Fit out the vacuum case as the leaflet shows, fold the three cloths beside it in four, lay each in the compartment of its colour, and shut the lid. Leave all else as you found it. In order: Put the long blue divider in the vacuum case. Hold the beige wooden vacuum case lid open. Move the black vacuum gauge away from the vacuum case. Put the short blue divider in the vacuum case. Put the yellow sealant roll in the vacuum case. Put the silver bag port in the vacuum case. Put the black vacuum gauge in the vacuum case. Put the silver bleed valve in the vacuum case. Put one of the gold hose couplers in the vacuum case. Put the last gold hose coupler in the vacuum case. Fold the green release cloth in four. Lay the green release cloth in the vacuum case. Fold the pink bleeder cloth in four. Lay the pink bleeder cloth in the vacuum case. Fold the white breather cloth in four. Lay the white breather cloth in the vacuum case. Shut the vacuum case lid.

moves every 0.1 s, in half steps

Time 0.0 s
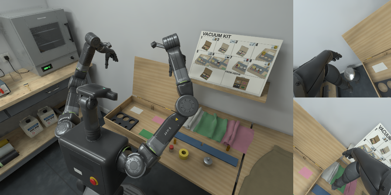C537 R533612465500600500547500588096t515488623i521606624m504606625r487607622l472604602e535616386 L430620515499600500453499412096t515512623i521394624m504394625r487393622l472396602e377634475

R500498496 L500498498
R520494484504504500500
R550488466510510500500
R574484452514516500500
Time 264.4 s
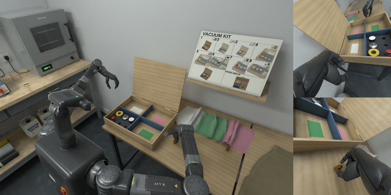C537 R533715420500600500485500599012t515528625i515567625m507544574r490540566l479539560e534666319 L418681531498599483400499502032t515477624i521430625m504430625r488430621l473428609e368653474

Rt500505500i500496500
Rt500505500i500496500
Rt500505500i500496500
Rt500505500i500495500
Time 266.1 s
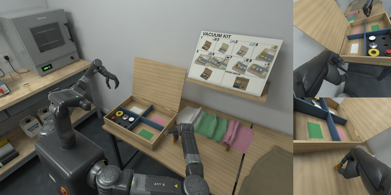C537 R533711420500600500486500599000t515537624i516559625m507544567r491541560l479540554e534665319 L418681531498599483400499502032t515477624i521430625m504430625r488430621l473428609e369653474

R494428500500498500500
R492424502
R480428508500498500500e502474516
R458438518500496500500e502474528
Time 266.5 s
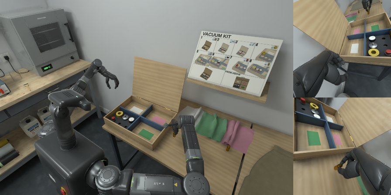C537 R531696421500600501485499599000t515537624i516559625m507544567r491541560l479540554e534661320 L418681531498599483400499502032t515477624i521430625m504430625r488430621l473428609e368653474

R436458526500494500500e502482536
R424480530500494500500e502492540
R422494530500494500500e500494542
R420498532500494500500e498492548
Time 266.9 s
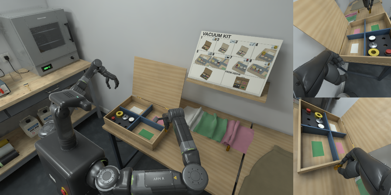C537 R517691427500600500480500598000t515537624i516559625m507544567r491541560l479540554e534658328 L417681532498599483400499502032t515477624i521430625m504430625r488430621l473428609e368653474

R420496532500494500500
R420498532500494500500
R420498534
R420498532502496500500
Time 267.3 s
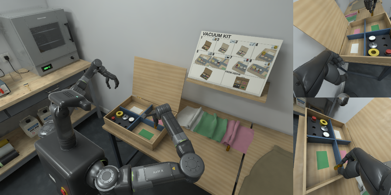C537 R500691435500600500477500597000t515537624i516559625m507544567r491541560l479540554e534657339 L417681532498599483400499502032t515477624i521430625m504430625r488430621l473428609e368653474

R420498532502494500500
R420496532500494500500e484488564
R422496532500496500500e480486566
R422498532502496500500e478490564
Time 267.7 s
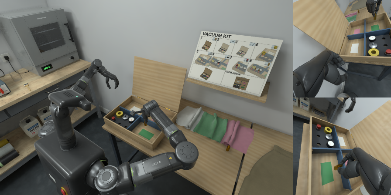C537 R484691442500600500473500596000t515537624i516559625m507544567r491541560l479540554e531655352 L417681532498599483400499502032t515477624i521430625m504430625r488430621l473428609e368653474

R420498532502494500500e474492566
R420498532500494502500e470494568
R420498532500494502500t501504499m500500501r499501501l500500501e466492568
R422500530500496500500
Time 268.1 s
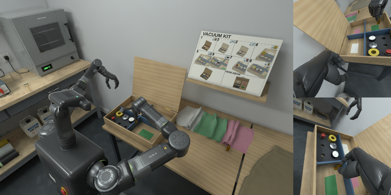C537 R467691450500600500469500595000t515537624i516559625m507544567r490541560l479540554e525653366 L417681532498599483400499502032t515477624i521430625m504430625r488430621l473428609e368653474

R422498530502496500500
R420496532502494500500
R420494530502494500500
R420494530502496500500
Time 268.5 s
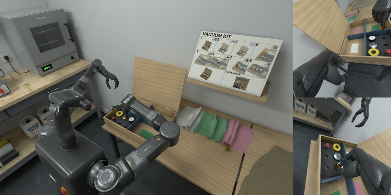C537 R450691457500600500466500594000t515537624i516559625m507544568r490541561l478540555e516652379 L417681532498599483400499502032t515477624i521430625m504430625r488430621l473428609e368653474

R426506528500496500500e448494554
R430524528500496500500
R448536520
R476538508
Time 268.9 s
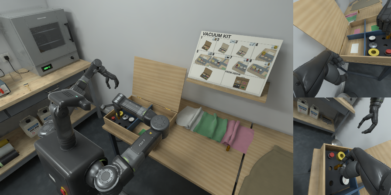C537 R437694463500600500463500593000t515537624i516559625m507544568r490541561l478540555e506652389 L417681532499599483400499502032t515477624i521430625m504430625r488430621l473428609e368653474

R498536500t501505499i501496499r500500499l500500499
R502536496t501503499i500497499
R502534498
R500536498l501500500
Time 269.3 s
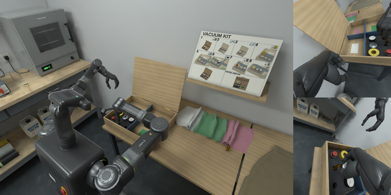C537 R436703464500600500464500593000t516537624i516559625m507544568r490541560l478540554e506657390 L418681532498599483400499502032t515477624i521430625m504430625r488430621l473428609e368653474

R500528498
R500514498
hold
hold
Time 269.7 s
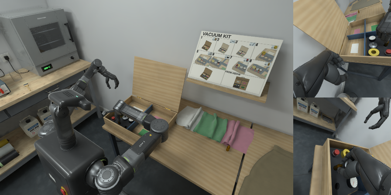C537 R436708464500600500464500593000t516537624i516559625m507544568r490541560l479541554e506660390 L417681532499599483400499502032t515477624i521430625m504430625r488430621l473428609e368653474

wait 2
R502496496
hold
R502496496
hold
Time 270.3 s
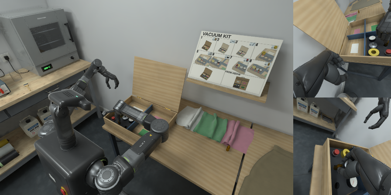C537 R436707464500600500464500593000t516537624i516559625m507544568r490541560l479541554e506659390 L417681532499599483400499502032t515477624i521430625m504430625r488430621l473428609e368653474

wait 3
R502498500
R502500500
R500504500
R500508498
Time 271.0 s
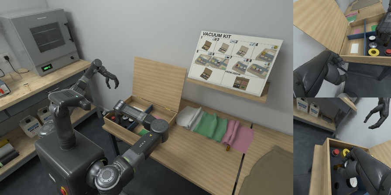C537 R436708464500600500463500593000t516537624i516559625m507544568r490541560l479541554e506660390 L417681532498599483400499502032t515477624i521430625m504430625r488430621l473428609e368653474

R500508498
R500506496
R500506498
R500506498
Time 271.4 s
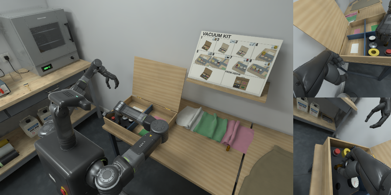C537 R436710464500600500464500593000t516537624i516559625m507544568r490541560l479541554e506661390 L417681532499599483400499502032t515477624i521430625m504430625r488430621l473428609e368653474

R502508498
R502508496e500500500
R500506496
R500502498
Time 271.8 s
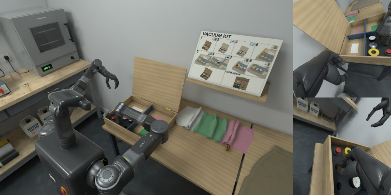C537 R436712464500600500464500593000t516537624i516559625m507544568r490541560l479541554e506661390 L417681532498599483400499502032t515477624i521430625m504430625r488430621l473428609e368653474

hold
hold
R500498496
Rt499503499
hold
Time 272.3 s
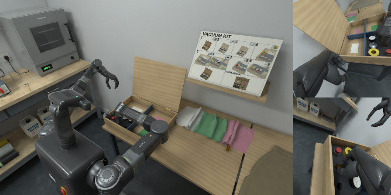C537 R436712464500600500464500593000t515537624i516559625m507544568r490541560l479541554e506662390 L417681532499599483400499502032t515477624i521430625m504430625r488430621l473428609e368653474

Rt500501500i500499500
Rt501499500i500501500
Rt501498500i500502500
Rt501498500i500502500
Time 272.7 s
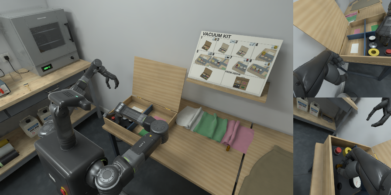C537 R436712464500600500464500593002t516535624i516560625m507544568r490541560l479541554e506662390 L417681532499599483400499502032t515477624i521430625m504430625r488430621l473428609e368653474

Rt500497500i500503500
Rt500497500
R500498498t499495500m500500502r500500502l500500502
Ri499502500l500498503
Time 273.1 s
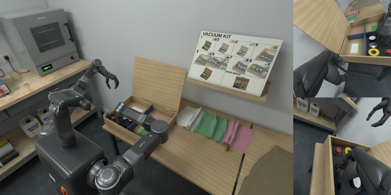C537 R436712464500600500464500593007t515531624i516563625m507544569r490541561l479540555e506662390 L417681532499599483400499502032t515477624i521430625m504430625r488430621l473428609e368653474

Rl500499504
Rm499500502r500500502l501499503
Rm499500502r500500502
Rr500500502
Rm500500502r500500502l500500501
Rm500500502
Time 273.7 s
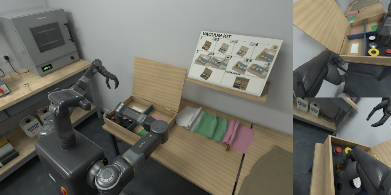C537 R436712464500600500464500593010t515529624i515565625m506544573r490541565l479539559e506662390 L417681532499599483400499502032t515477624i521430625m504430625r488430621l473428609e368653474

Rm500500502
R500488498m500500502r500499501
R500472498
R500458498
R502454496
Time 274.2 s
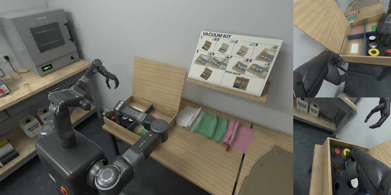C537 R436708464500600500464500593009t515529624i515565625m506544574r490540566l479539560e506659390 L417681532498599483400499502032t515477624i521430625m504430625r488430621l473428609e368653474

R502454498
R500454498
R500462498
hold
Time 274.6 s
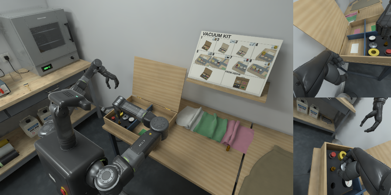C537 R436699464500600500464500593009t515529624i515565625m506544574r490540566l479539560e506655390 L417681532499599483400499502032t515477624i521430625m504430625r488430621l473428609e368653474

hold
hold
hold
R518492490500508500500t500496500i500504500
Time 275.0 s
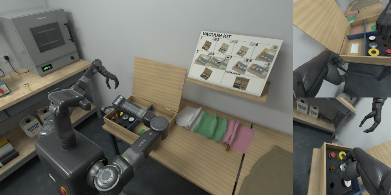C537 R436699464500600500464500593010t515529624i515565625m506544574r490540566l479539560e506655390 L417681532498599483400499502032t515477624i521430625m504430625r488430621l473428609e368653474

R536486484500514500500e522486480
R546482482500518500500e526482474
R552484480500520500500
R572488474500520500500
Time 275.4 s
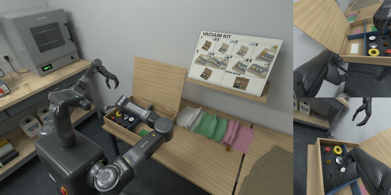C537 R446696460500600500477500597015t515526624i515568625m506544575r490540566l479539560e511652385 L417681532499599483400499502032t515477624i521430625m504430625r488430621l473428609e368653474

R594494464500520500500
R606498460500522500500e556502430
R610498460500522500500e552500426
R608498462500522500500e546502426
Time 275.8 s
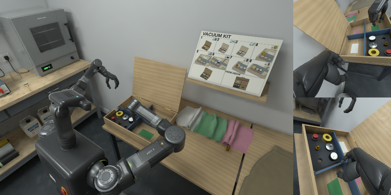C537 R469696453500600501492499600015t515526624i515568625m506544575r490540566l479539560e522652370 L418681532498599483400499502032t515477624i521430625m504430625r488430621l473428609e368653474

R608498462500522500500e540506426
R610500462500522500500e536506424
R608500460500522500500
R610500458498522500500
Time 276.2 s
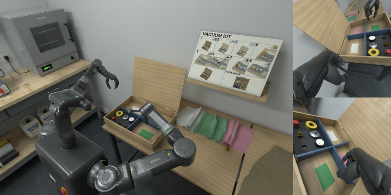C537 R491696445500600501508499600015t515526624i515568625m506544575r490540566l479539560e530654354 L417681532499599483400499502032t515477624i521430625m504430625r488430621l473428609e368653474

R610498460498522500500
R610498462500522500500
R606498464500522498500e512502438
R606500462500522498500e508500444
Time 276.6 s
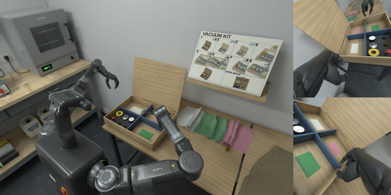C537 R514696437500600500524500597015t515526624i515568625m506544575r490540566l479539560e534655339 L417681532499599483400499502032t515477624i521430625m504430625r488430621l473428609e368653474

R606498462500522500500e506504446
R608500464500520500500e504506454
R610498464500522500500e502504460
R608498462500522500500e500502466
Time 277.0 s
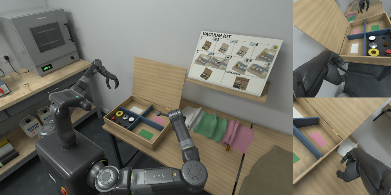C537 R537696429499600500539500592015t515526624i515568625m506544575r490540566l479539560e534656328 L418681532498599483400499502032t515477624i521430625m504430625r488430621l473428609e368653474

R604498460500522498500
R604498460500522498500
R606500462500522500500
R606496464500522500500
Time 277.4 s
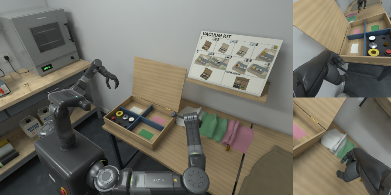C537 R559696421499600500553500585015t515526624i515568625m506544575r490540566l479539560e534657322 L418681531498599483400499502032t515477624i521430625m504430625r488430621l473428609e368653474

R604498464500522498500
R606500464500522498500
R606500462500522498500e502496510
R606500462500522498500e502494518
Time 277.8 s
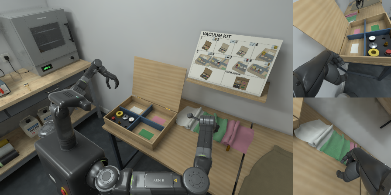C537 R582697413500600500566500575015t515526624i515568625m506544575r490540566l479539560e534657322 L418681531498599483400499502032t515477624i521430625m504430625r488430621l473428609e368653474

R606498462500522498500e502498526
R604498464500522500500e502498540
R602502464500522500500
R580516474500520498500
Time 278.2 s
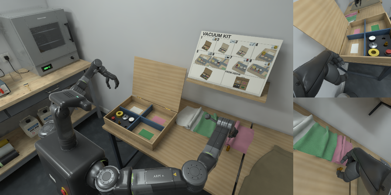C537 R604698406499600500577501564015t515526624i515568625m506544575r490540566l479539560e534657329 L418681531498599483400499502032t515477624i521430625m504430625r488430621l473428609e368653474

R556532482500516498500
R542542484500514498500
R538540484500514498500
R522524490500510498500
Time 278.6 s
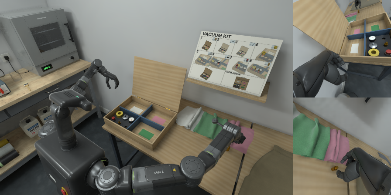C537 R613706402499600500583501556015t515526624i515568625m506544575r490540566l479539560e534660336 L418681531498599483400499502032t515477624i521430625m504430625r488430621l473428609e368653474

R506506496
R498498498
hold
hold
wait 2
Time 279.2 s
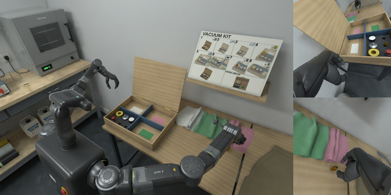C537 R614707402500600500583500555015t515526624i515568625m506544575r490540566l479539560e534661337 L418681531498599483400499502032t515477624i521430625m504430625r488430621l473428609e368653474

R494496502
hold
hold
hold
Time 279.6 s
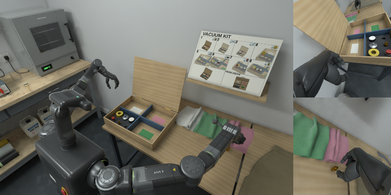C537 R613707402500600500583500555015t515526624i515568625m506544575r490540566l479539560e534661336 L418681531498599483400499502032t515477624i521430625m504430625r488430621l473428609e368653474

R498514498
R498528498
R498534500
R498530500
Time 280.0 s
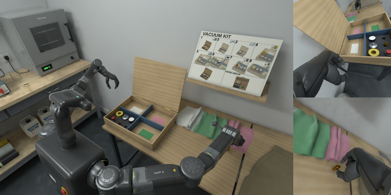C537 R613712402500600500583500555015t515526624i515568625m506544575r490540566l479539560e534663337 L418681531498599483400499502032t515477624i521430625m504430625r488430621l473428609e368653474

R496518500
hold
R498496498
hold
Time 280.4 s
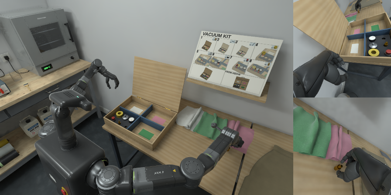C537 R613714402500600500583500555015t515526624i515568625m506544575r490540566l479539560e534664337 L418681531498599483400499502032t515477624i521430625m504430625r488430621l473428609e368653474

hold
Rt500504500i500497500
hold
Rt500504500i500497500
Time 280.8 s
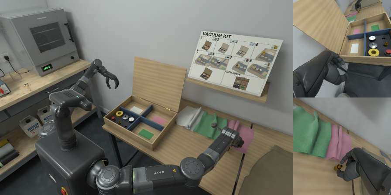C537 R613714402500600500583500555011t515529624i515566625m506544574r490540566l479539560e534664337 L418681531498599483400499502032t515477624i521430625m504430625r488430621l473428609e368653474

Rt500504500i500496500
hold
Rt500503500i500496500
Rt500503500i500496500
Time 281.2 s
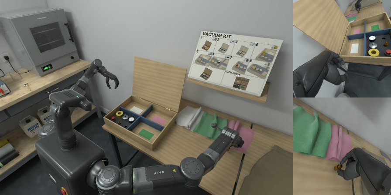C537 R613714402500600500583500555005t515532624i515562625m506544574r490540566l479539560e534664337 L418681531498599483400499502032t515477624i521430625m504430625r488430621l473428609e368653474

Rt500503500i500496500
Rt500503500i501496500
Rt500504500i501496500
Rt500499500i501496500
Rt500502499i500497499
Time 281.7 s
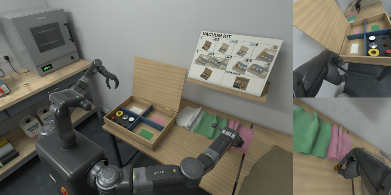C537 R613714402500600500583500555001t515535625i516558626m506544574r490540566l479539560e534664337 L418681531498599483400499502032t515477624i521430625m504430625r488430621l473428609e368653474

Rt500507498i500494498m500500497r500500498l500500498
Rt501511497i501493497r500500497l501500497
Rt501512497i501492497m500500497
Rt501509498m500500497r500500497l501501497
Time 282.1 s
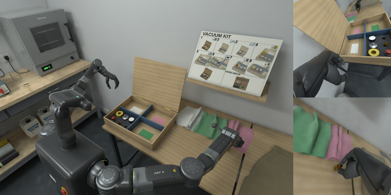C537 R613714402500600500583500555000t515536624i516557625m506544572r490540564l479539557e534664337 L418681531498599483400499502032t515477624i521430625m504430625r488430621l473428609e368653474

Rt501504499i501495499m500500497r500500497
Rt500503499i500496499m500500497l500500498
Rm500500497r500501498l500501498
R498496500
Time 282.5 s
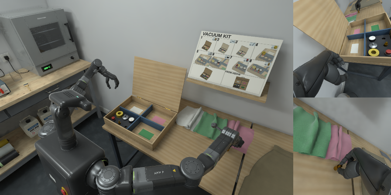C537 R613714402500600500583500555000t515535624i516557625m506544568r490540560l479540555e534664337 L418681531498599483400499502032t515477624i521430625m504430625r488430621l473428609e368653474

R498486500
R496472498
R494450498500498498500
R492432500500494498500
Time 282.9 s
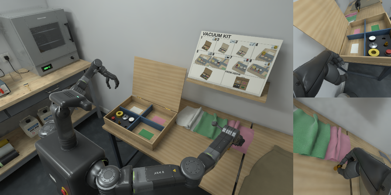C537 R613710402500600500583500556000t515535624i516557625m506544567r490541560l479541554e534662336 L418681531498599483400499502032t515477624i521430625m504430625r488430621l473428609e368653474

R490424502500492500500e498466506
R486426502500492500500e500466506
R468434508500484500500e500474490
R444448516500474500500e502484474
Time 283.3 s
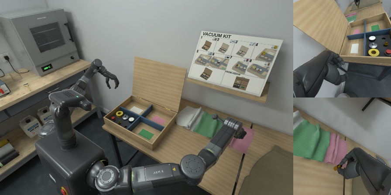C537 R610695404500600500579500562000t515535624i516557625m506544567r490541560l479541554e534656334 L418681531498599483400499502032t515477624i521430625m504430625r488430621l473428609e368653474

R424470520500474500500e504494462
R414488522500480502500t501506498e502500460
R410496524500482502500t501507498i501495498m500500499r500501499
R408496526500484502500t501508498i501493498m500500498l500500499
